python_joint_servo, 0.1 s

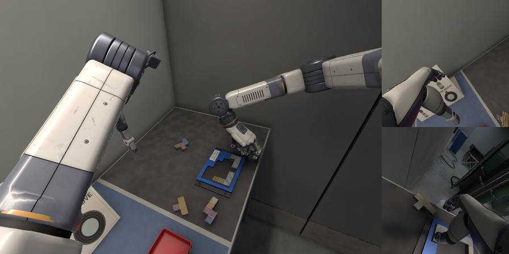R joints 43 55 -65 82 85 -104 -148, 393 -385 920, -1 -1 -100, -99 12 1, 63, tips 14 7 124, 23 86 125, 6 86 125, -10 41 64, -21 39 58. L joints 77 12 -70 87 41 -92 65, 625 -21 1190, 0 0 -100, -100 0 0, 96, tips 15 12 123, 21 -106 124, 4 -106 125, -13 -107 122, -28 -104 102. Torso joints 870. Base. Camera 290 195 1481, 40 -69 -60, -89 -46 -6
right.servo_j([0.746, 0.955, -1.131, 1.430, 1.485, -1.823, -2.589])
right.gripper.move(0.063)
right.move_thumb(0.014, 0.007, 0.124)
right.move_index(0.023, 0.086, 0.125)
right.move_middle(0.006, 0.086, 0.125)
right.move_ring(-0.010, 0.041, 0.064)
right.move_little(-0.021, 0.039, 0.058)
left.servo_j([1.346, 0.214, -1.223, 1.519, 0.723, -1.599, 1.136])
left.gripper.move(0.096)
left.move_thumb(0.015, 0.012, 0.123)
left.move_index(0.021, -0.106, 0.124)
left.move_middle(0.004, -0.106, 0.125)
left.move_ring(-0.013, -0.107, 0.122)
left.move_little(-0.028, -0.104, 0.102)
torso.move(0.870)
base.move(0.000, 0.000, 0.000)

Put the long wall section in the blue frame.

right.servo_j([0.675, 1.061, -1.088, 1.402, 1.547, -1.749, -2.610])
right.move_index(0.023, 0.087, 0.126)
right.move_ring(-0.010, 0.041, 0.065)
right.move_little(-0.021, 0.039, 0.059)
left.servo_j([1.346, 0.214, -1.223, 1.518, 0.723, -1.598, 1.135])
